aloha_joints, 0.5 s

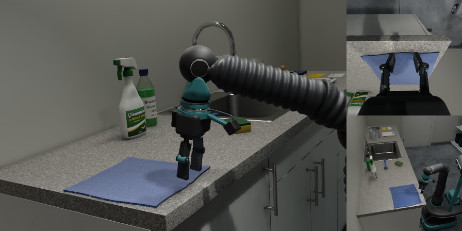R joints -36 -2 72 -6 103 33, 398 219 962, 17 0 -98, -3 100 -1, 46. Torso joints 141. Camera -111 993 1282, 56 -80 -21, -83 -56 -8
[-0.635, -0.040, 1.249, -0.107, 1.789, 0.569, 0.48, 0.141]

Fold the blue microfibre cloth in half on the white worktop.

[-0.765, 0.072, 1.129, -0.140, 1.788, 0.681, 0.48, 0.141]
